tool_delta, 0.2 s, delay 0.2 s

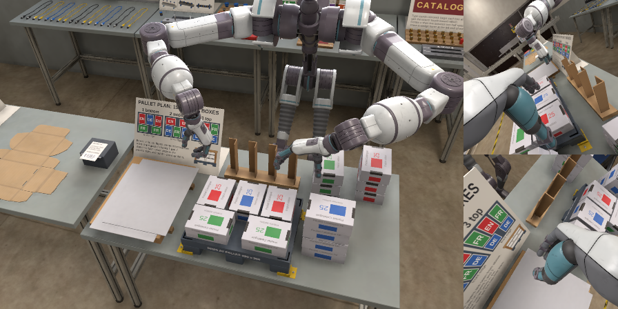R -221 1108 1270, -56 82 16, 78 58 -23, 31, tips 22 32 153, 30 83 155, 6 84 155. L 188 1029 1049, -17 98 4, 95 18 -27, 119, tips 21 14 152, 30 -129 154, 5 -130 155. Base. Camera 2035, -3 67 74, 100 5 0

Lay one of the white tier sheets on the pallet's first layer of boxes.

R500574566537499500499t500500500i500500500 L577575452492501501500t500500500i500500500m500500500 B500500500
